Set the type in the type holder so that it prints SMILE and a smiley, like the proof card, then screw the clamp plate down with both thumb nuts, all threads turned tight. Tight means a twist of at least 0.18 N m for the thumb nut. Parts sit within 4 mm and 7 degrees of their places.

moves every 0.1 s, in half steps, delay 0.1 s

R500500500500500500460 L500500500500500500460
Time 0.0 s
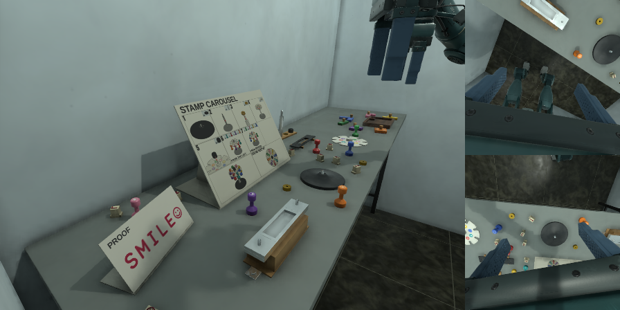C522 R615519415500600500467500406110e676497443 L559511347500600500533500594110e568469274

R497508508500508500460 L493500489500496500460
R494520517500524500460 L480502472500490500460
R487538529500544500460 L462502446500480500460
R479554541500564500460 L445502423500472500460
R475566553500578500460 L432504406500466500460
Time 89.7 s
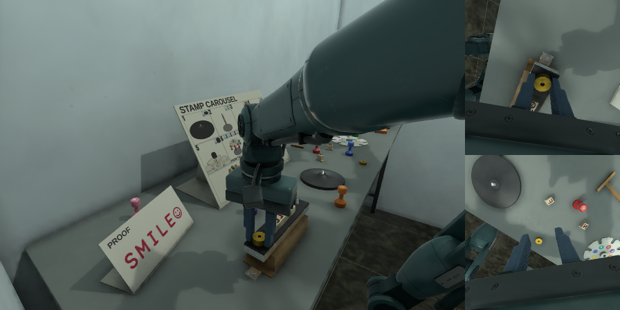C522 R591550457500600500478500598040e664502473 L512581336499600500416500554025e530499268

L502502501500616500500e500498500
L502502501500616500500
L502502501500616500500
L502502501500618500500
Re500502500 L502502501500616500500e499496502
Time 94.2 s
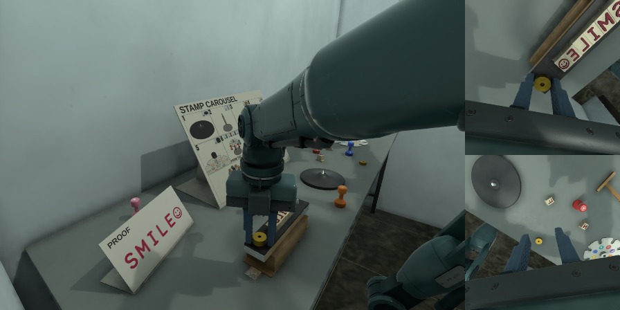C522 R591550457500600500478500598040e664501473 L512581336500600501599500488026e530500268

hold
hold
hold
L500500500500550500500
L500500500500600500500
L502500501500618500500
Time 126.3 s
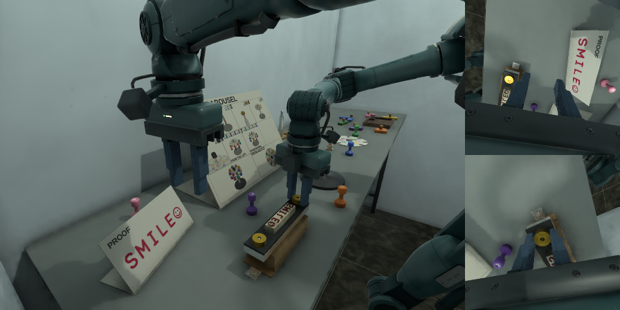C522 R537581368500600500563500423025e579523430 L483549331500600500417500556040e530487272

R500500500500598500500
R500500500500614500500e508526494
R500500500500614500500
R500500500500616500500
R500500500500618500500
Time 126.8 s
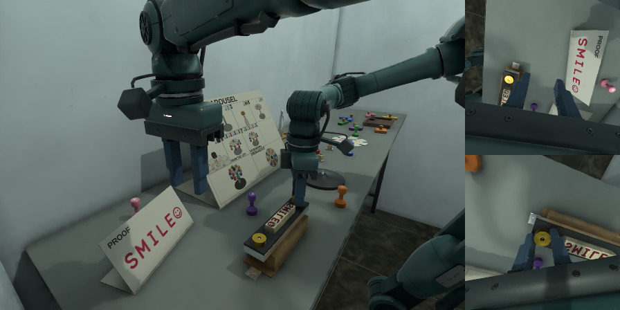C522 R537581368501600500479500402025e581527429 L483549331500600500417500556040e530487272

R500500500500618500500
R498502499500618500500e508528490
R498502499500616500500
R500500500500616500500
R500500500500618500500e511530487
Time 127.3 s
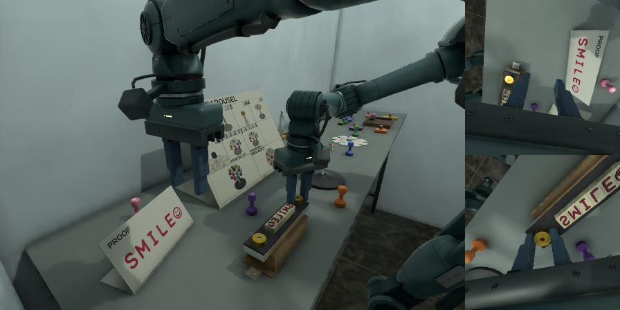C522 R537581368500600499403500474025e583534427 L483549331500600500417500556040e530487272

R500500500500618500500e508520490
R500500500500614500500
R500502500500614500500e501502498
R500500500500618500500e500500500
R500500500500618500500e499494504
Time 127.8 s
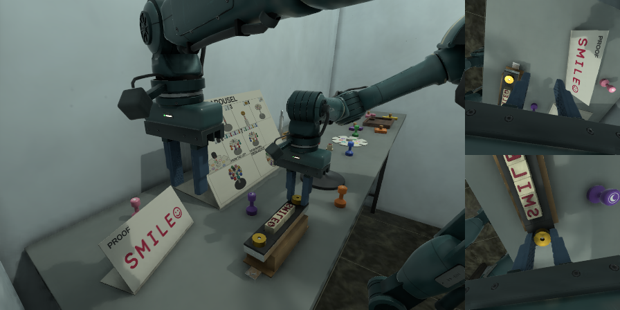C522 R537581368500600500433500574025e584538425 L483549331500600500417500556040e530487272

R500500500500616500500e499498502
R500500500500616500500e499498502
R500502500500618500500
R500502500500618500500e500500500
R500502500500616500500
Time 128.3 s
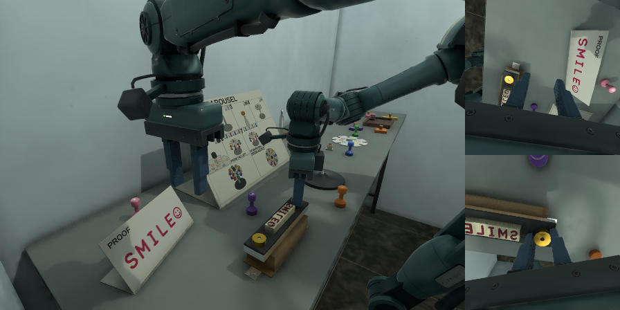C522 R537581368499600500537500593025e585538425 L483549331500600500417500556040e530487272

R500502500500616500500e500500500
R500502500500616500500e497496501
R500502500500618500500e498498499
R502500501500618500500
R502500501500608500500
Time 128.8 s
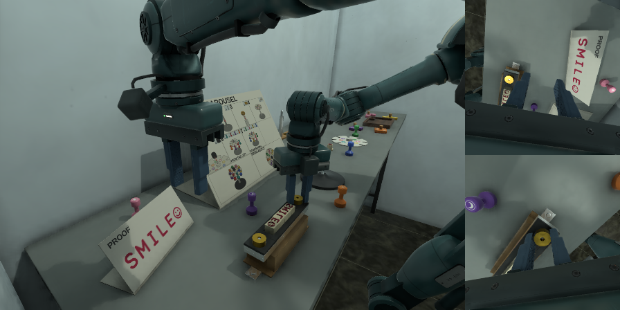C522 R537581368500600501599500510025e584538425 L483549331500600500417500556040e530487272

R503500499500568500500
R503500499500524500500
hold
hold
R502500501500498500515
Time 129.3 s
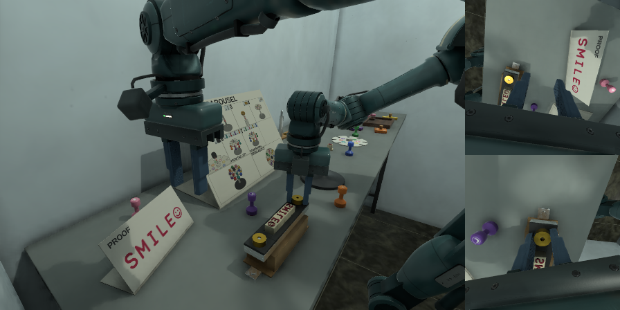C522 R537581368500600501595500469025e586541423 L483549331500600500417500556040e530487272

R502500501500498500508
hold
hold
R500500500500492500500
R500500500500452500500
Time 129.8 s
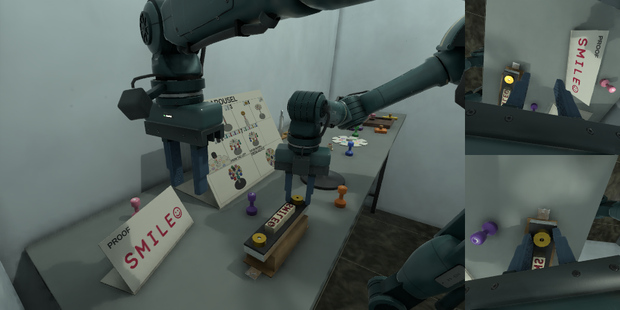C522 R537581368500600501595500470033e586541423 L483549331500600500417500556040e530487272

R500500500500408500500
R498500499500388500500
R500500500500382500500
R500500500501384498500
R500500500500384500500
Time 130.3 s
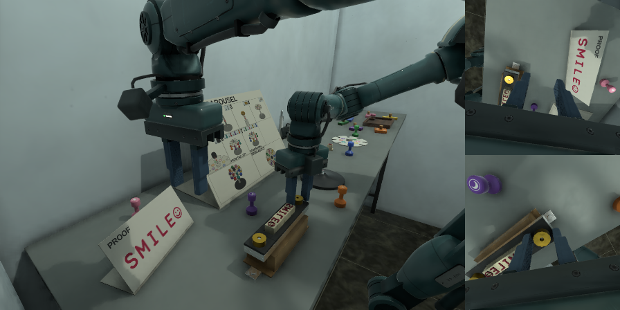C522 R537581368500600501583500555033e583535427 L483549331500600500417500556040e530487272

R498500499498382499500
R500500500500384500500
R500500500500384500500
R500500500500382500500
R500500500500382500500
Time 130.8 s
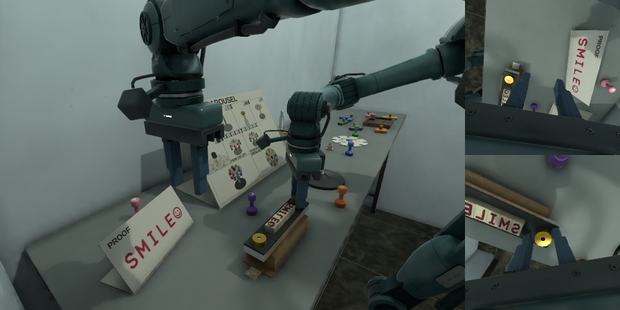C522 R537581368500600500488500599033e581528429 L483549331500600500417500556040e530487272

R500500500500386500500
R500498500500384500500
R500500500500384500500
R500500500498384499500
R500500500500382500500e497490501
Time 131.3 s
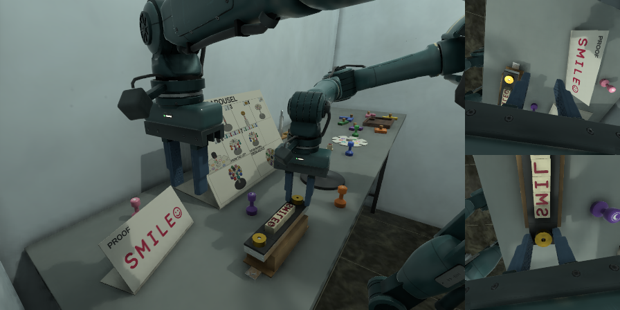C522 R537581368500600500406500535033e579522430 L483549331500600500417500556040e530487272

R500500500500384500500
R500500500500382500500
R500500500500384500500
R500500500501384498500
R500500500501382498500
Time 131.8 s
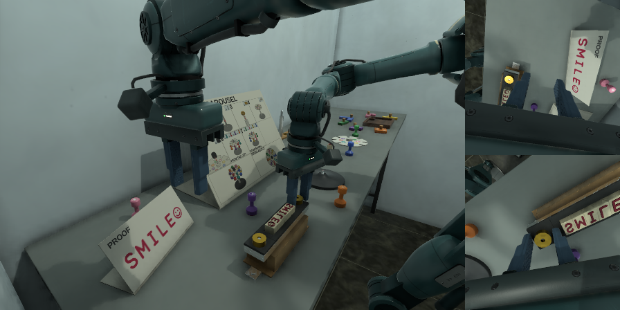C522 R538581368500600500425500433033e578518431 L483549331500600500417500556040e530487272

R500500500500382500500
R500500500500384500500
R500498500500384500500
R500498500500384500500
R501500498500392500478
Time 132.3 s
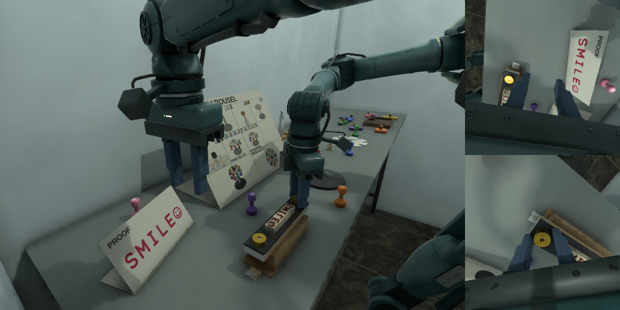C522 R537581368500600500526500404033e577514430 L483549331500600500417500556040e530487272

R500500500500434500500
R500500500500476500500
hold
hold
hold
R500500500500548500500
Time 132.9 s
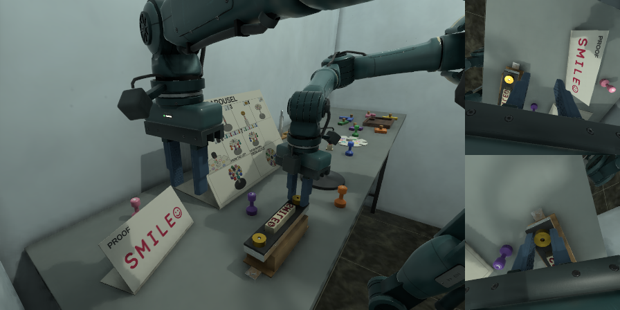C522 R537581368500600500562500422025e577512430 L483549331500600500417500556040e530487272

R500500500500596500500
R500500500500616500500
R500500500500616500500
R500500500500614500500
R500500500500616500500
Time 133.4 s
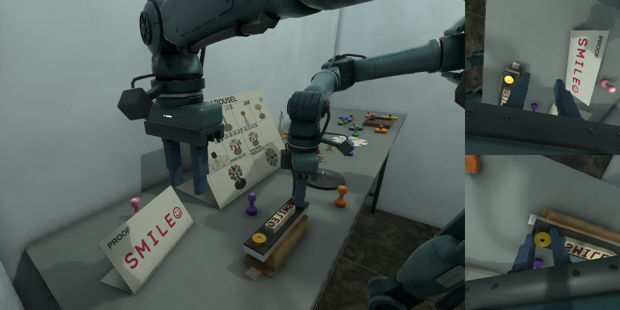C522 R537581368500600500478500402025e577514430 L483549331500600500417500556040e530487272

R500500500500616500500e504520499
R500500500500616500500
R500500500500618500500
R500500500500616500500
R500500500500614500500
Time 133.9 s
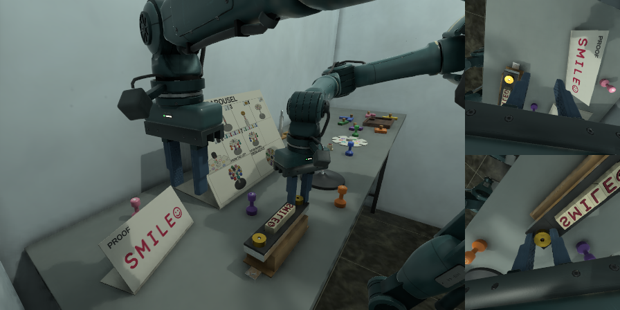C522 R537581368500600500403500474025e578519430 L483549331500600500417500556040e530487272

R500500500500616500500
R500500500500616500500
R500500500500616500500
R500500500500616500500
R500500500500616500500e508528494
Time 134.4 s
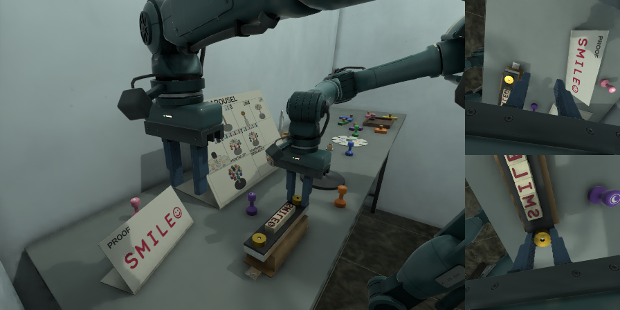C522 R537581368500600500432500573025e579523430 L483549331500600500417500556040e530487272

R500500500500618500500
R500500500500616500500
R500500500500616500500
R500500500500614500500
R501500498500616500500
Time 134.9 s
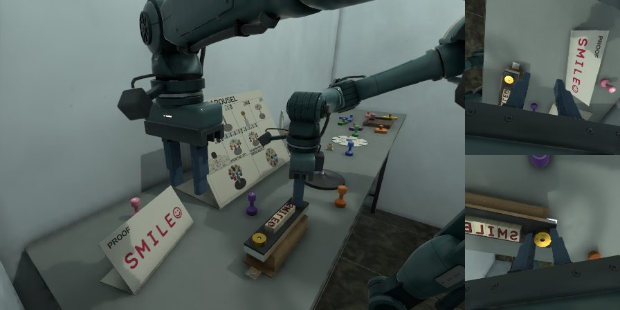C522 R537581368500600500534500594025e582530429 L483549331500600500417500556040e530487272

R501500498500616500500
R501500498500616500500
R500500500500616500500
R500500500500616500500
R501500498500608500500
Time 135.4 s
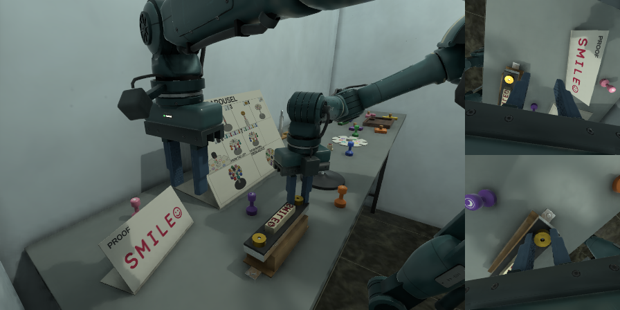C522 R537581368500600500599500513025e584537426 L483549331500600500417500556040e530487272

R501500498500566500500
R500500500500524500500
hold
hold
R500500500500500500514
R501500498500500500508
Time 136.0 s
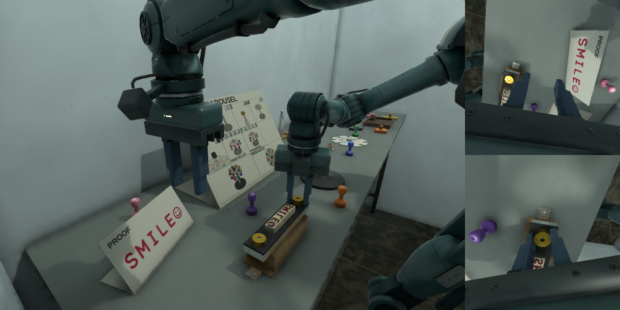C522 R537581368500600501596500473025e585540424 L483549331500600500417500556040e530487272

hold
hold
R500502500500474500500
R499500502500428500500
R499498502500396500500
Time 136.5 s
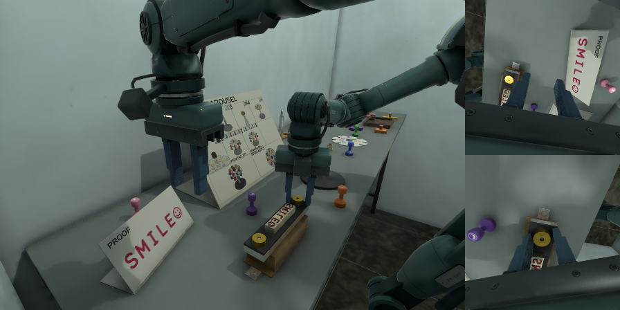C522 R537581368500600501598500480033e585540424 L483549331500600500417500556040e530487272

R500498500500384500500
R500500500501386498500
R499498502501384498500
R499498502498384499500
R500498500498386499500
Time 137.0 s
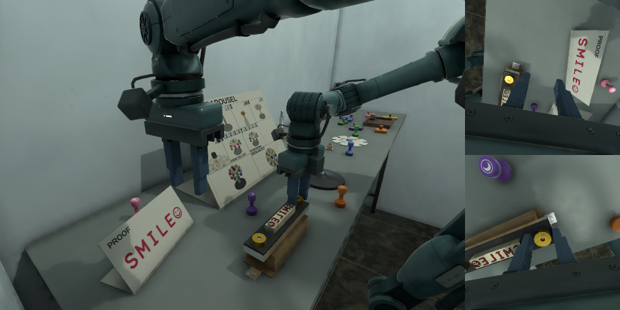C522 R537581368500600501566499575033e582532428 L483549331500600500417500556040e530487272

R500500500500382500500
R500500500500384500500e496484505
R500500500500384500500
R501500498498384499500
R500500500500384500500
